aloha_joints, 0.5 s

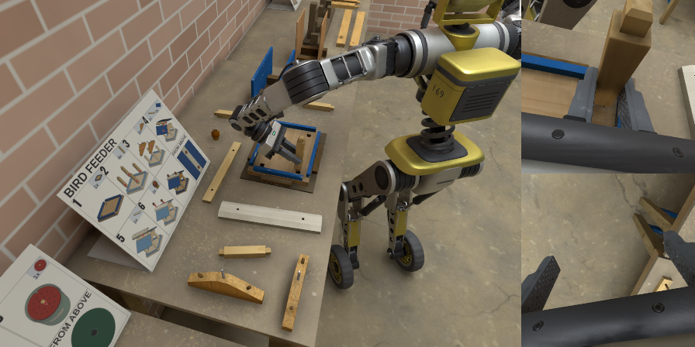R joints 92 45 -57 127 -67 115 -92, 300 -164 293, 0 0 -100, 0 100 0, 110. L joints 69 123 -115 100 -57 99 -158, -7 444 90, -43 -73 -53, -86 51 0, 23. Torso joints 381. Base. Camera -702 735 794, 67 -17 -72, -24 -97 0
[1.201, 2.152, -2.014, 1.752, -1.002, 1.720, -2.755, 0.21, 1.600, 0.784, -1.003, 2.223, -1.170, 2.013, -1.605, 1.00, 0.381, 0.000, 0.000, 0.000]

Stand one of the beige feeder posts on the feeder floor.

[1.205, 2.129, -2.050, 1.738, -1.004, 1.692, -2.759, 0.00, 1.600, 0.784, -1.003, 2.223, -1.170, 2.013, -1.605, 1.00, 0.381, 0.000, 0.000, 0.000]
